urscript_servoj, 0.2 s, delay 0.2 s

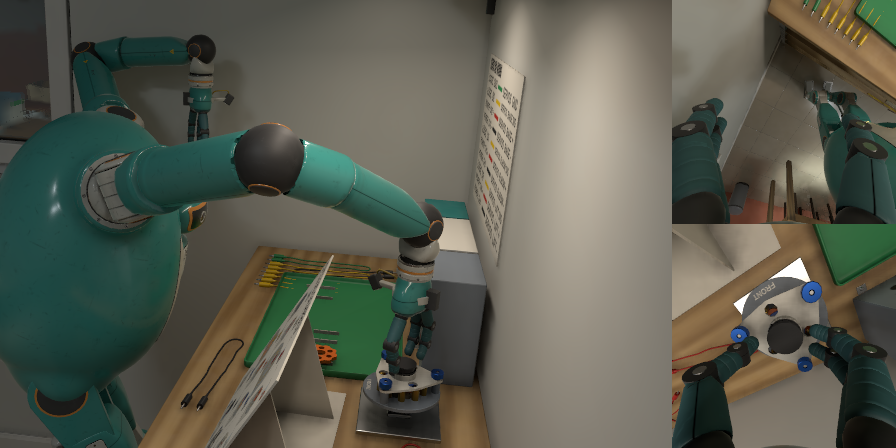R joints 120 88 -127 95 -68 64 163, 453 -439 116, 0 0 -100, 81 59 0, 56, tips 0 -37 146, 12 36 147, -12 36 147. L joints 89 123 -51 132 -55 97 -53, 253 375 298, 0 0 -100, 0 -100 0, 126, tips 0 75 145, 12 -74 147, -12 -74 147. Torso joints 467. Base. Camera -59 -1386 691, 35 88 -31, 94 -34 7
servoj([2.0985, 1.5314, -2.2226, 1.6667, -1.1918, 1.1085, 2.8390]) # right
rq_move(142) # right
set_thumb([0.000, -0.037, 0.146]) # right
set_index([0.012, 0.036, 0.147]) # right
set_middle([-0.012, 0.036, 0.147]) # right
servoj([1.5489, 2.1420, -0.8945, 2.3080, -0.9672, 1.6884, -0.9186]) # left
rq_move(0) # left
set_thumb([0.000, 0.075, 0.145]) # left
set_index([0.012, -0.074, 0.147]) # left
set_middle([-0.012, -0.074, 0.147]) # left
set_torso([0.467])
set_base([0.000, 0.000, 0.0000])

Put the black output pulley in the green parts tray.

servoj([2.0772, 1.5238, -2.2239, 1.6660, -1.1952, 1.0834, 2.8404]) # right
rq_move(144) # right
set_thumb([0.000, -0.035, 0.145]) # right
set_index([0.012, 0.034, 0.147]) # right
set_middle([-0.012, 0.034, 0.147]) # right
set_base([0.000, 0.000, -0.0001])
